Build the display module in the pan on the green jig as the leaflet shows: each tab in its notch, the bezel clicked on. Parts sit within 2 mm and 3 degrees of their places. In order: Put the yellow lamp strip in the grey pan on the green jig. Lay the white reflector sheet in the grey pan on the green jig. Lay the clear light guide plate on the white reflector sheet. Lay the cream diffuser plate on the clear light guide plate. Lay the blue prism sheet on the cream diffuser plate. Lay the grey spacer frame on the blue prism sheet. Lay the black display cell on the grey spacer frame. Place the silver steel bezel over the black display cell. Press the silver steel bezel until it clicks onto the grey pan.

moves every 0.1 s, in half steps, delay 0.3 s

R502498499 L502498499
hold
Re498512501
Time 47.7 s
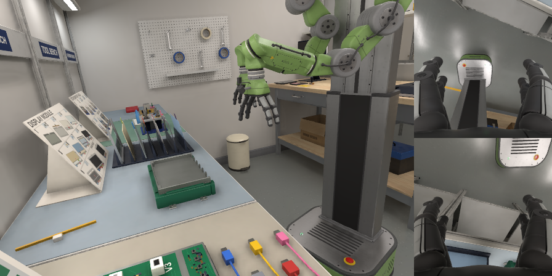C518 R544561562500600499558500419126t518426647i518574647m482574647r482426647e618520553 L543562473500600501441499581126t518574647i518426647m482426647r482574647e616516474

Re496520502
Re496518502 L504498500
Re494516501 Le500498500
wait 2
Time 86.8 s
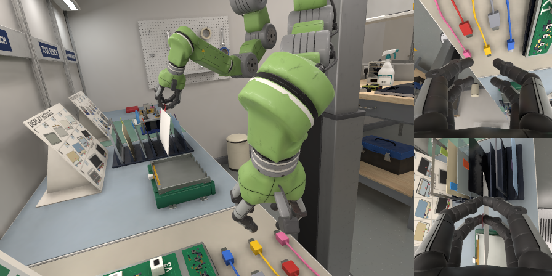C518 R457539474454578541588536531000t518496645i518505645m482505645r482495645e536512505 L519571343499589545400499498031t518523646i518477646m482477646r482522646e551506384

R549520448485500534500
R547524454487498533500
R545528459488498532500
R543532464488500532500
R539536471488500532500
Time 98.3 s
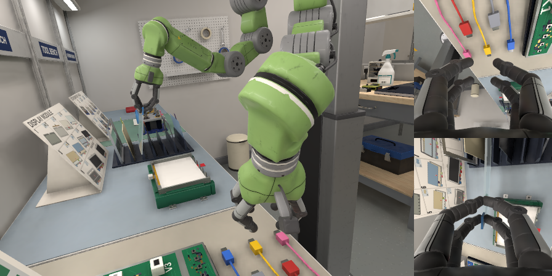C518 R440537454461592505588535532000t518496644i518505645m482506646r482493646e522509497 L518571343499589545400499498031t518523646i518477646m482477646r482522646e551506384

R578500435505498533500
R580502445504498536500
R577504453502498537500
R573512462499498536500m500458467
R566520467498500534500
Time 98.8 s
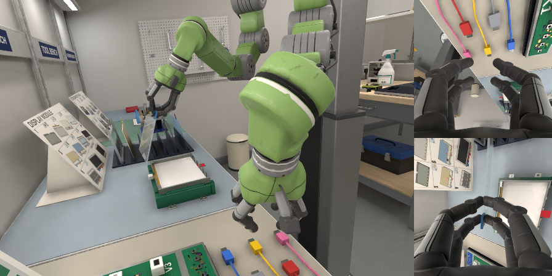C518 R458536434439579507575556535000t518496644i518505645m482506646r482493646e534514494 L519571343499589545400499498031t518523646i518477646m482477646r482522646e551506384

R562530473498500534500
R560536476496500533500
R559542479495500531500
R555544481495500531500
R551544482494502529500
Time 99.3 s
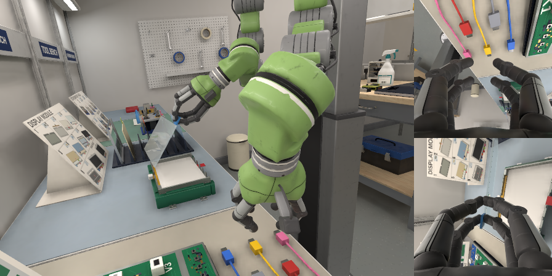C518 R476542424417555506553578533000t518496644i518505645m482506646r482493647e543520497 L519571343499589545400499498031t518523646i518477646m482477646r482522646e551506384

R548540484495502527500
R541530488497500521500
R529522491498500514500
R514510498499500507500
R505502502
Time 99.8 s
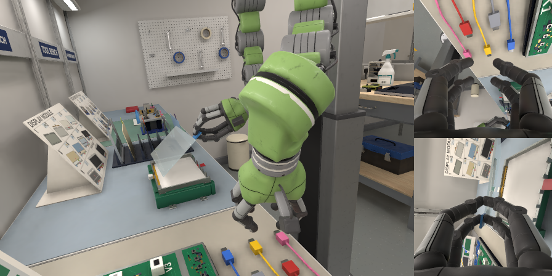C518 R489551419405532505532590529000t518496644i518505645m482506646r482493647e547523494 L519571343499589545400499498031t518523646i518477646m482477646r482522646e551506384

hold
hold
hold
hold
hold
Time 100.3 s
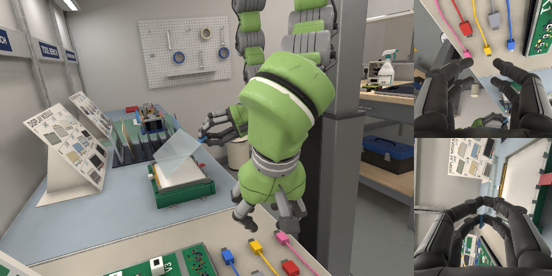C518 R490553419405530505530591528000t518496644i518505645m482506646r482493647e547523493 L519571343499589545400499498031t518523646i518477646m482477646r482522646e551506384

R498508501497504504500
R495518498496508506500
R495520498496508506500
R497518499495508504500
R499518503
R499516503
